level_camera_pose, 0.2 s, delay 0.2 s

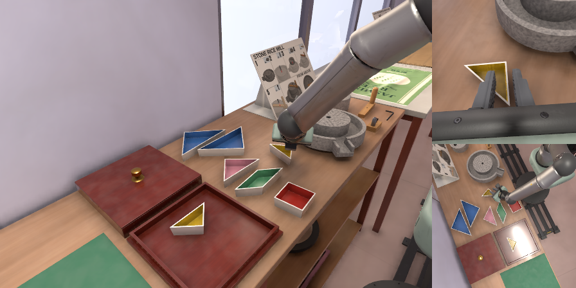R 225 469 762, 22 67 71, 96 0 -29, 22. Base. Camera 554, -2 52 85, 100 5 0
R556617440522567571596500471022 B500500500

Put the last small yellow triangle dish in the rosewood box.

R557619442522567571596500471022
